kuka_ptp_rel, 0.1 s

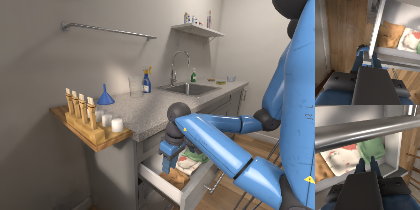R joints -31 3 87 -22 -100 27, 411 -114 713, 5 -40 -91, 2 -92 40, 20. L joints -6 -17 127 -1 -103 7, 351 188 810, 14 0 -99, 1 -100 1, 27. Torso joints 649. Base. Camera 78 554 1199, 64 -70 -31, -73 -68 1

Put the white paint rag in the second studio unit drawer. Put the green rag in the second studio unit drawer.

R: PTP_REL {A1 0.41, A2 -0.43, A3 1.32, A4 0.81, A5 -0.21, A6 -0.27}
L: GRIP(26.8)
